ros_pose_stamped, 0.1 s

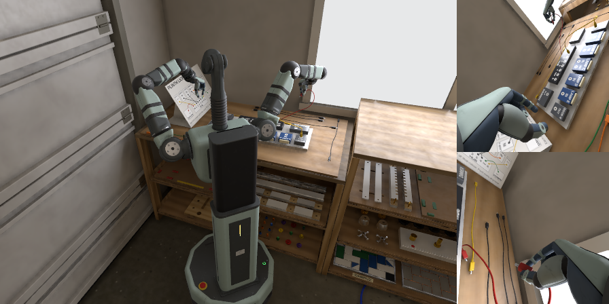R 398 -638 238, 10 -8 -99, 99 -12 11, 2, tips 13 29 105, 14 49 105, 5 38 53, -8 36 47. L 484 -39 308, -1 0 -100, -54 84 0, 13, tips 13 -21 104, 13 -57 105, 5 -37 62, -9 -34 55. Base. Camera -982 333 996, 77 -27 -58, -35 -93 -3
right_pose: {position: {x: 0.3985, y: -0.6375, z: 0.2384}, orientation: {x: 0.747, y: 0.662, z: 0.013, w: 0.064}}
right_gripper: {position: 0.0020}
right_thumb: {thumb_x: 0.0131, thumb_y: 0.0290, thumb_z: 0.1045}
right_index: {index_x: 0.0135, index_y: 0.0491, index_z: 0.1052}
right_middle: {middle_x: 0.0054, middle_y: 0.0381, middle_z: 0.0529}
right_ring: {ring_x: -0.0083, ring_y: 0.0356, ring_z: 0.0474}
left_pose: {position: {x: 0.4837, y: -0.0393, z: 0.3085}, orientation: {x: 0.283, y: -0.959, z: -0.002, w: 0.003}}
left_gripper: {position: 0.0130}
left_thumb: {thumb_x: 0.0126, thumb_y: -0.0215, thumb_z: 0.1044}
left_index: {index_x: 0.0129, index_y: -0.0574, index_z: 0.1053}
left_middle: {middle_x: 0.0053, middle_y: -0.0367, middle_z: 0.0623}
left_ring: {ring_x: -0.0086, ring_y: -0.0335, ring_z: 0.0552}
base: {forward: 0.0000, left: 0.0000, turn_left: 0.000}

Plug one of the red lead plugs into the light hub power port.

right_pose: {position: {x: 0.3980, y: -0.6338, z: 0.2373}, orientation: {x: 0.697, y: 0.714, z: 0.013, w: 0.068}}
right_gripper: {position: 0.0000}
right_thumb: {thumb_x: 0.0138, thumb_y: 0.0366, thumb_z: 0.1023}
right_index: {index_x: 0.0147, index_y: 0.0417, index_z: 0.1033}
right_middle: {middle_x: 0.0054, middle_y: 0.0376, middle_z: 0.0530}
right_ring: {ring_x: -0.0083, ring_y: 0.0349, ring_z: 0.0481}
left_pose: {position: {x: 0.4836, y: -0.0392, z: 0.3083}, orientation: {x: 0.283, y: -0.959, z: -0.002, w: 0.003}}
left_gripper: {position: 0.0134}
left_thumb: {thumb_x: 0.0127, thumb_y: -0.0207, thumb_z: 0.1046}
left_index: {index_x: 0.0129, index_y: -0.0577, index_z: 0.1053}
left_middle: {middle_x: 0.0052, middle_y: -0.0367, middle_z: 0.0624}
left_ring: {ring_x: -0.0086, ring_y: -0.0335, ring_z: 0.0553}
